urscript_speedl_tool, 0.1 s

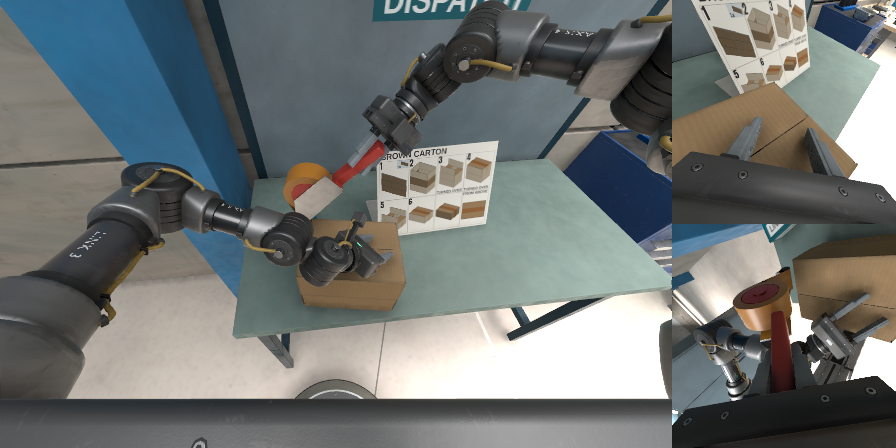R 47 318 405, -65 66 -39, 72 69 -4, 22. L 107 530 347, 63 57 53, 65 0 -76, 59. Base. Head 0 52. Camera 1588, 0 78 62, 100 0 0

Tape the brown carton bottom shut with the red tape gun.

speedl(in_tool([0.009, -0.167, 0.142, -0.43, -0.06, 0.21]), a=5) # right
rq_move(255) # right
speedl(in_tool([0.000, 0.000, 0.000, 0.00, 0.00, 0.00]), a=5) # left
rq_move(117) # left
set_base([0.000, 0.000, 0.00])
set_head([0.00, 0.00])
